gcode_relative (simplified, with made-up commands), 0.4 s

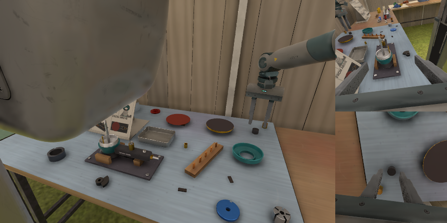R 673 -321 54, 0 0 -100, 17 98 0, 46. L 272 307 129, 0 -91 -41, -100 0 0, 128. Base. Camera -105 -228 431, 83 36 -42, 38 -92 -2

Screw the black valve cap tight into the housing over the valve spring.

T1 G91 G1 X0.2 Y-0.1 Z-7.5 A0.0 B0.1 C0.0 S43.0
